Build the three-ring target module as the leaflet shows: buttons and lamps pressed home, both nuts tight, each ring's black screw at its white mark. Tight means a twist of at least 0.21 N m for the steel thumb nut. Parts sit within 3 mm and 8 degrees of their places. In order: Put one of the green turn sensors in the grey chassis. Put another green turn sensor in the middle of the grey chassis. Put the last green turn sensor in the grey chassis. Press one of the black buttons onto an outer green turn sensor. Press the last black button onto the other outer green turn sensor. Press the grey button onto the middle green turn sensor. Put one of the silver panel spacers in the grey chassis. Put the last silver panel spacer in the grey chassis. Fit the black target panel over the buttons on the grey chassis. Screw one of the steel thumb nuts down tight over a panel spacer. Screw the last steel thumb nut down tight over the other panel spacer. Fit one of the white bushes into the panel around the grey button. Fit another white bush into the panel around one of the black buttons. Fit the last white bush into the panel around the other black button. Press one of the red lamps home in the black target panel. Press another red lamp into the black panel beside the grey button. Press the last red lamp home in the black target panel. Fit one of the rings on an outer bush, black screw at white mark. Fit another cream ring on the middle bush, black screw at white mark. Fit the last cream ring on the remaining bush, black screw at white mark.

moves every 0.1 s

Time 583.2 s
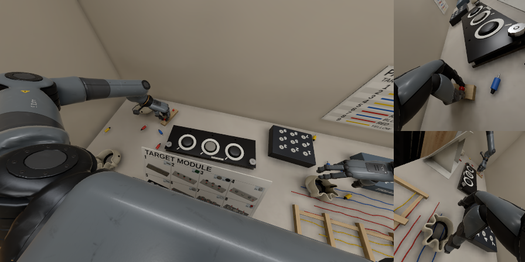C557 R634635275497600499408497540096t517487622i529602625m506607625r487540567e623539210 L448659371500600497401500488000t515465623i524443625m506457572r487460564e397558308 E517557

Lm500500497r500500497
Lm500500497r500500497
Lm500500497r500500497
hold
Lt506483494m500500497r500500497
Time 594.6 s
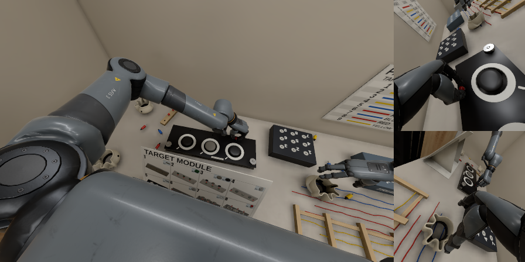C557 R634634275496600499408497540096t517487622i529602625m506607625r487540567e622539209 L548651334499600497400499500000t517465623i524443625m506455564r486457556e447561327 E517557

hold
L499498499t503489497i499512496
L499497499t501498499i500502499
L500496499t500501500i500499500
L500496499t500502500i500499500
L500494499t500502500i500499500
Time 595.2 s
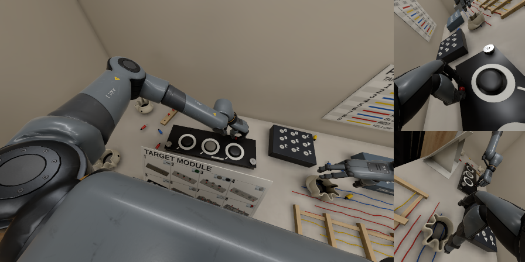C557 R634634275497600499408497540096t517487622i529602625m506607625r487540567e622539209 L548650334499600497400499500003t516467623i525441625m506455564r486457556e447560328 E517557

L500492500t500502500i500498500
L500489501t501507500i501492500m500501503r500501503
L500488501t501509500i501489500m500500506r500501505
L500493500m500500506r500501505
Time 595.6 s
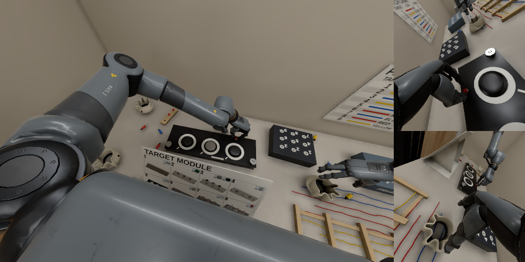C557 R634634275496600499408497540096t517487622i529602625m506607625r487540567e622539209 L548646334499600497400499500011t517473623i525435625m506456567r487458558e446558328 E517557

Lm500500506r500501505
Lm500500505r500501505
Lm500500504r500501505
L498499501
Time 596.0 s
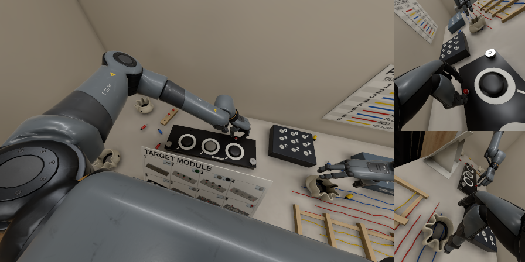C557 R634634275497600499408497540096t517487622i529602625m506607625r487540567e622539209 L549646334499600497400499500018t517477623i526430625m506456574r487459565e446557328 E517557

L492496505r500501502
L484493509
L472493515
L463495518
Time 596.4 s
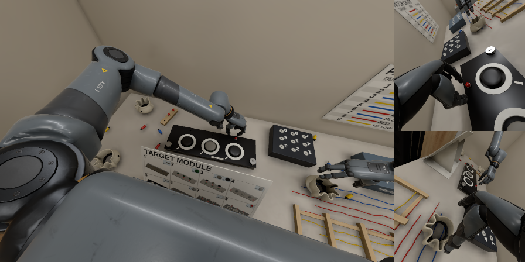C557 R634634275496600499408497540096t517487622i529602625m506607625r487540567e622539210 L541643338499600497400499500018t517477623i526430625m506456574r487460567e441553328 E517557

L459496520500499500500e473483497
L459498520500498500500
L460501519
L460502518500499500500
